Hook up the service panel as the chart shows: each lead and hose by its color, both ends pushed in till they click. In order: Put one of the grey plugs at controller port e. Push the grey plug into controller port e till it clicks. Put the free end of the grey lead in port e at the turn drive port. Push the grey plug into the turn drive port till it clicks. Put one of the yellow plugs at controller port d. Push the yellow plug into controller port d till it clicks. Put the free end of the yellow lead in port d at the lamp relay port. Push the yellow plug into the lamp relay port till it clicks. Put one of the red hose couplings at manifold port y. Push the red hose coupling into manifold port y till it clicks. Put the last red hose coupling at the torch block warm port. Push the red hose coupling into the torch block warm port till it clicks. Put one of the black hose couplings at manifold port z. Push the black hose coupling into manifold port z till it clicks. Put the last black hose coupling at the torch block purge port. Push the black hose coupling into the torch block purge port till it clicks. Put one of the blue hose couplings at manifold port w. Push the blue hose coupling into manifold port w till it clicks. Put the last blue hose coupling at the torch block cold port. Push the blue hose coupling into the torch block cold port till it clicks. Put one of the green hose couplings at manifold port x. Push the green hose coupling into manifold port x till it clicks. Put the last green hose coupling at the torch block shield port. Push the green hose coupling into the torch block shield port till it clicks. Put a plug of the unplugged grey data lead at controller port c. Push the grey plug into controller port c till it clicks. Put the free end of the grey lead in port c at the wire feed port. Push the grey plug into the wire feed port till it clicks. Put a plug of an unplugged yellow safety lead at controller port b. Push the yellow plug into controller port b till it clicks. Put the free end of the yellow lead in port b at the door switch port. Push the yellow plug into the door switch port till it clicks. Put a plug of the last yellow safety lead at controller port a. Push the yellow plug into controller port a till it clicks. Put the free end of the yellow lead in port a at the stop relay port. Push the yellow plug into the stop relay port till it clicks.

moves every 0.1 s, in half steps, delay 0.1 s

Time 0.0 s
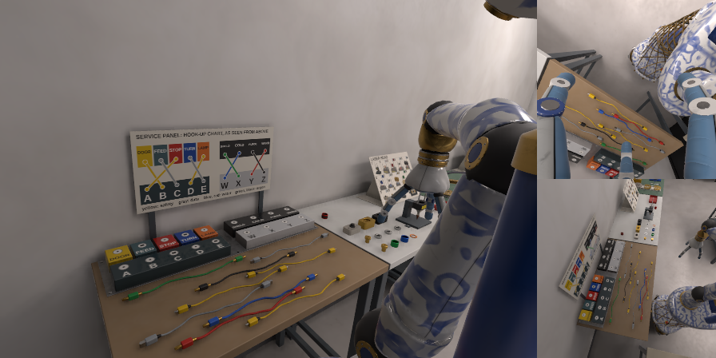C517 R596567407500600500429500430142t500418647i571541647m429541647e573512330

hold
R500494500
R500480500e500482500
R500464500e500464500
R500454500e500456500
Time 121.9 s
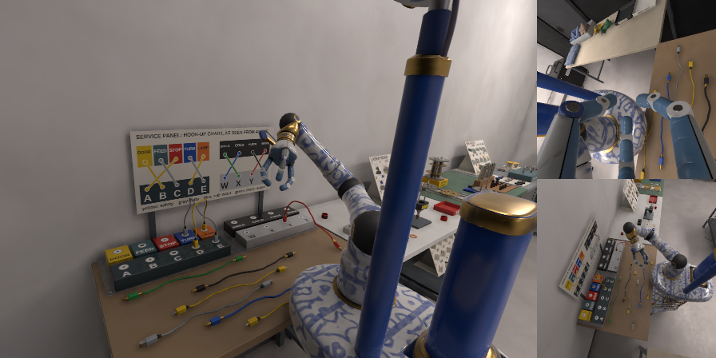C517 R513560450486560422477575562031t500477647i520512647m480512647e586574492

R575548596528478502500e581422472
R571550595527478499500e564424468
R569552594527476499500e557402458
R572550594527476499500e541392453
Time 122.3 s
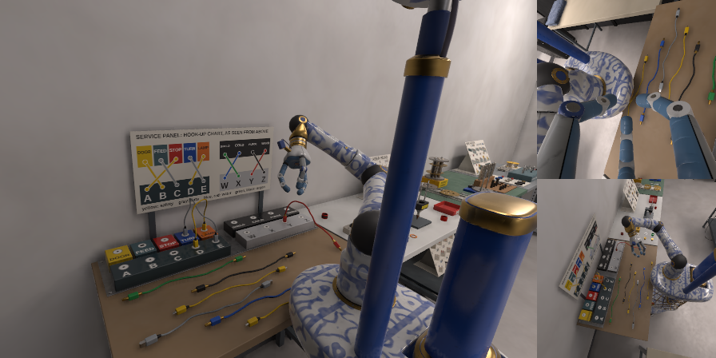C517 R530572471497574433466562570031t500477647i520512647m480512647e602556485

R573550597526476498500e524406456
R573552597526474498500e509434468
R571552595524474497500e501462481
R571552595525472495500e498482492
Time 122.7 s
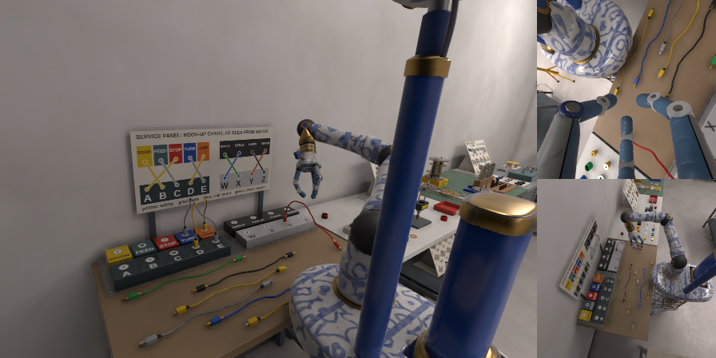C517 R546583492509584447453551572031t500477647i520512647m480512647e605542478

R569552594523472494500e496484495
R567556590522474493500e492478494
R557562577520476492500e496494499
R544566556517480492500e516544513
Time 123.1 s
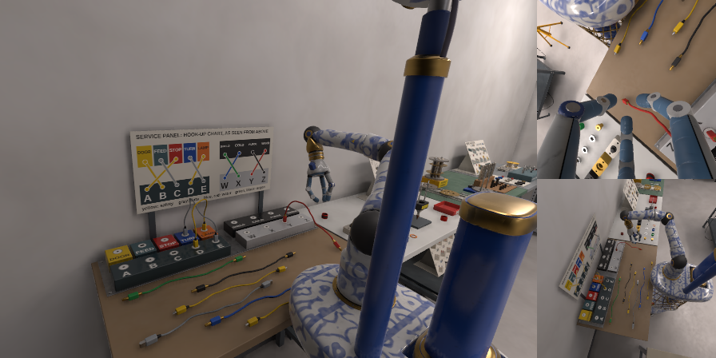C517 R562595513521590462441543569031t500477647i520512647m480512647e604540478

R528572531512486496500e525564517
R514576512508490498500
R504560501507494497500
R501538498504496498500
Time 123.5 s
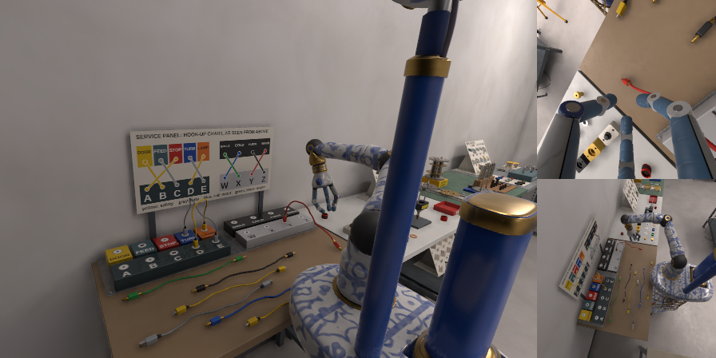C517 R568610519528591470436541565031t500477647i520512647m480512647e608550480

R501518498
hold
hold
hold
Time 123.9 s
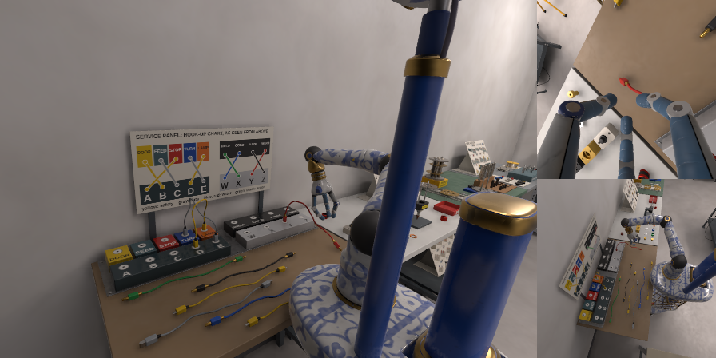C517 R568614518529592472436540565031t500477647i520512647m480512647e608551480

R499494487e504482491
R497486469e508464481
R497476443e519458472
R496468423e531462465
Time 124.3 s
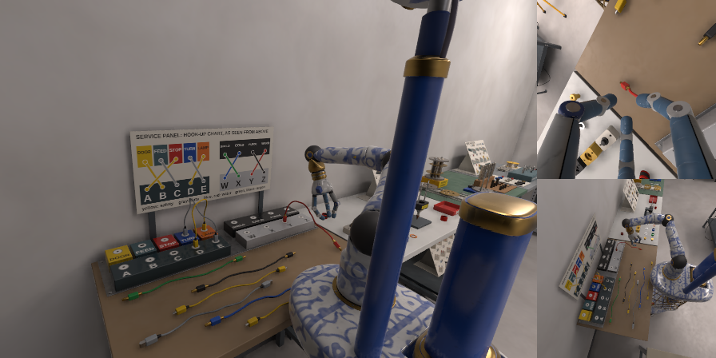C517 R567611512529592472436540565031t500477647i520512647m480512647e610545476

R496460406
R495454396
R495454393
R494454390
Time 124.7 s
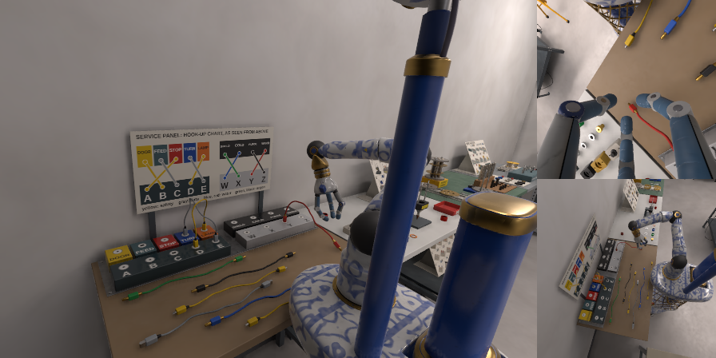C517 R566602490529592473435539565031t500477647i520512647m480512647e617535466

R494454390
R496454391
R495458400
R496462413
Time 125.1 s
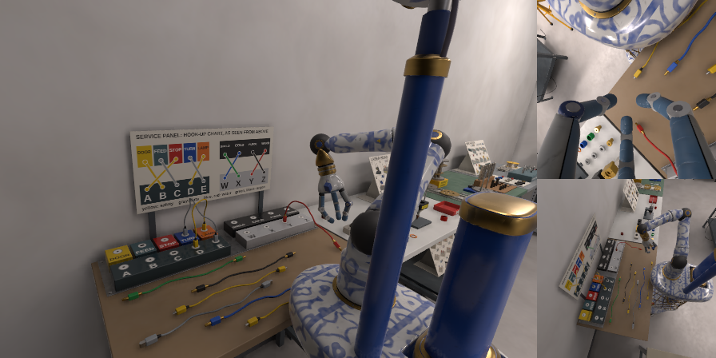C517 R565593467529592473435539566031t500477647i520512647m480512647e622526454

R496472435
R497482457
R499490480
hold
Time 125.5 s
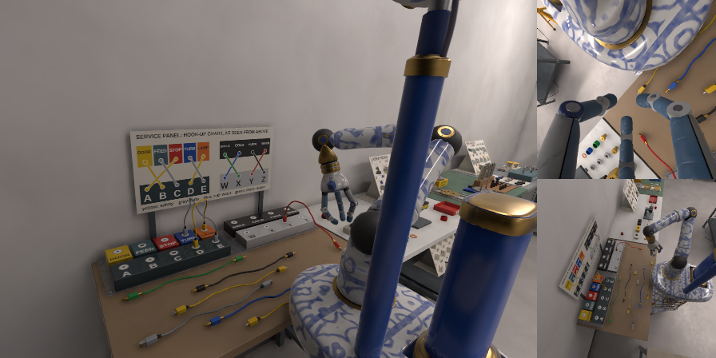C517 R564588457528592472436540565031t500477647i520512647m480512647e623524449

hold
R499500502500500500500
R498500503502502501500
R489506512508506503500
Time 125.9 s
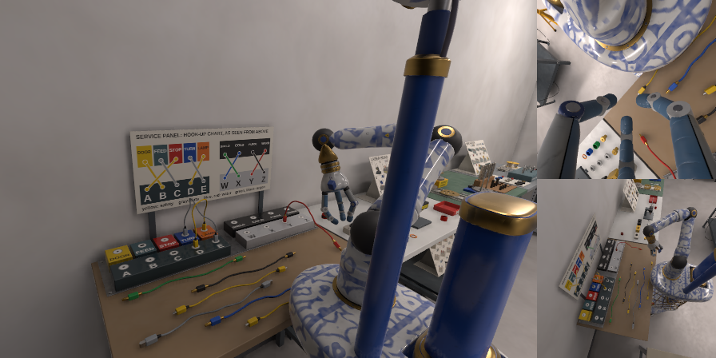C517 R564589457528592472436540566031t500477647i520512647m480512647e623524449

R479512527516512508500
R461518551530520516500
R446522570542526523500
R433516583547530531500
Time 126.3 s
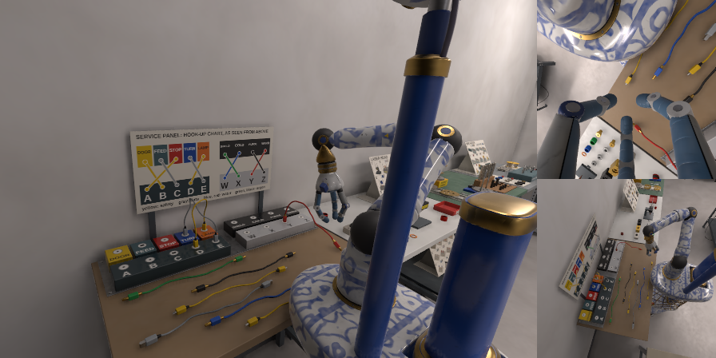C517 R555593468515598489443518580031t500476647i520512647m480512647e622523449

R427506591548530537500
R423492593547528541500e502496489
R421480589545524544500e503496488
R420468581541520547500
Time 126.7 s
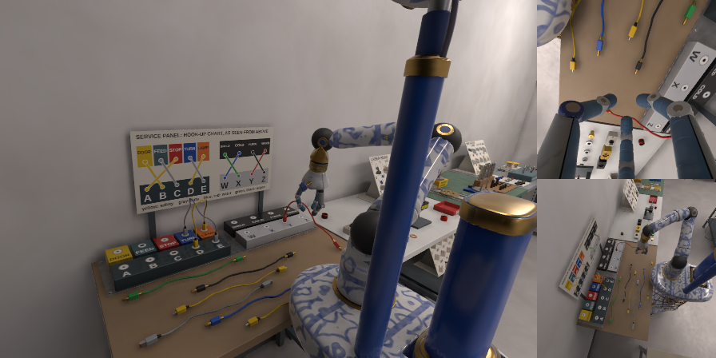C517 R538592488489597521462476589031t500476647i520512647m480512647e622522449

R421456575540516548500
R421446565536510550500
R421438553530506552500
R423432540528502552500
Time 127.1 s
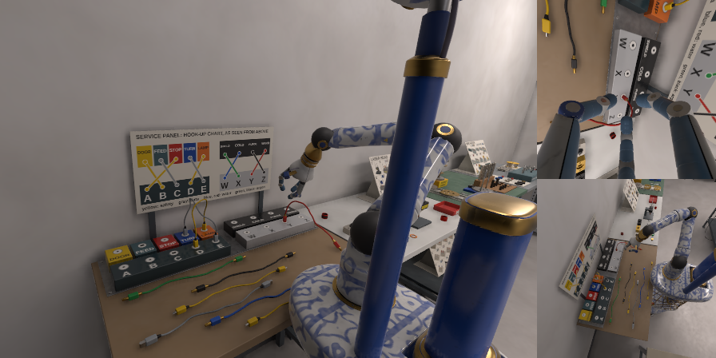C517 R520580504460580545484445582031t500476647i520512647m480512647e622523449

R426428528525496553500
R429424513522490550500
R429422498517486550500
R428422478511478548500
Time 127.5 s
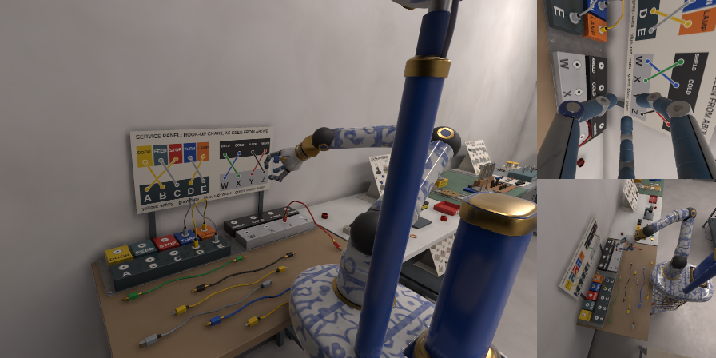C517 R503563507433552552503431573031t500476647i520512647m480512647e624526452

R431422459509468547500
R435422435508460546500
R440418414503452545500e511568545
R451412400502446547500e506582552
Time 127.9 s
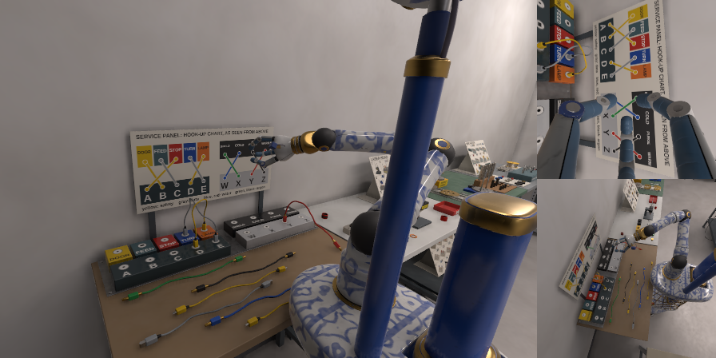C517 R488545493408524531505430571031t500476647i520512647m480512647e626537460

R467414398501446546500e492608569
R485422401501450539500e474640586
R496440408501454532500e451654588
R504468418499458519500e441636571
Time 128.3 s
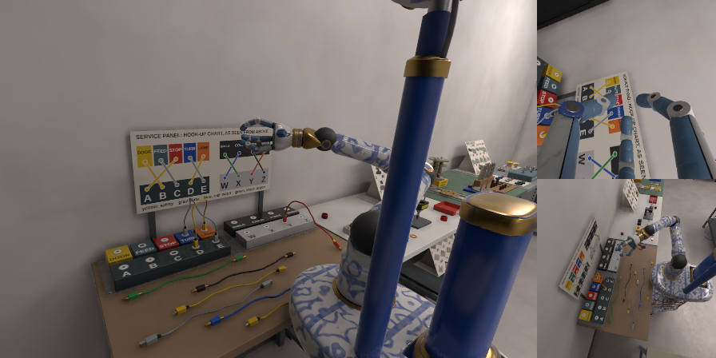C517 R484528471400497496499430572031t500476647i520512647m480512647e621562475

R509492425498460506500e441608552
R513510430498462496500e448580535
R516522436498466489500e457560524
R521532437498468484500e462548518
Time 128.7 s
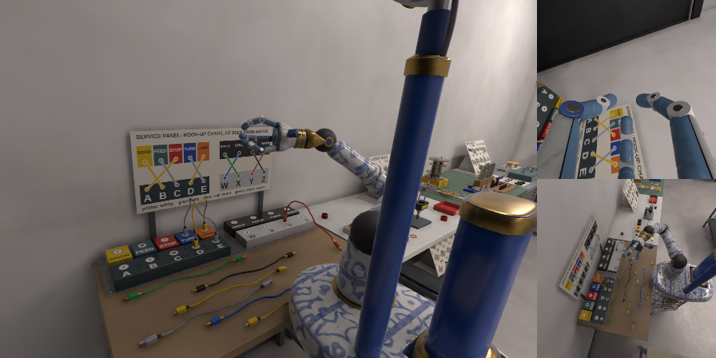C517 R486530456404498471480432571031t500476647i520512647m480512647e611579483

R524540442499468480500e471532512
R528548447501468474500e480520508
R533554450501470469500
R538560458502474465500
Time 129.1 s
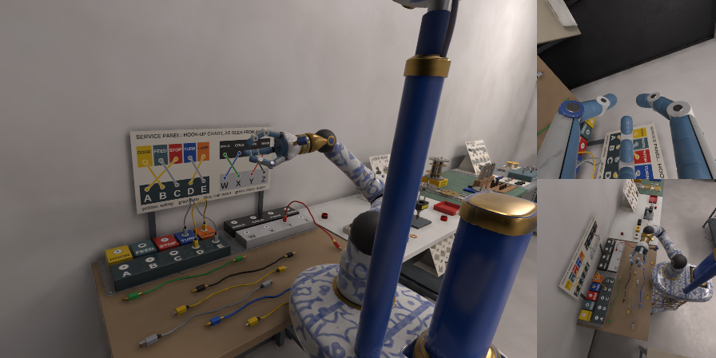C517 R492540444414514451454439564031t500476647i520512647m480512647e607585484

R541564465504478462500
R542564473505482460500
R541560482504484462500
R533546491504490469500
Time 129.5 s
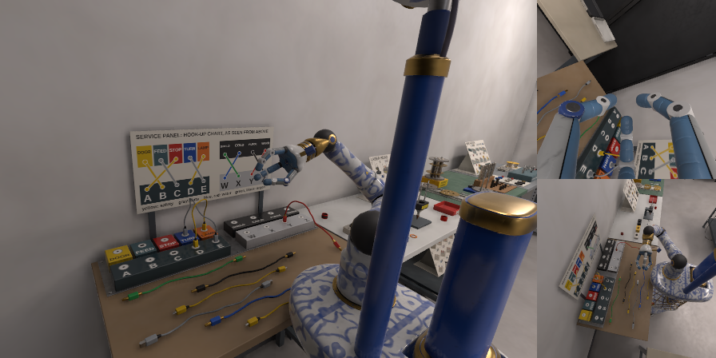C517 R501555437428537441431454556031t500476647i520512647m480512647e609583484

R522530496504494479500
R511516498503496488500
R503506499
hold
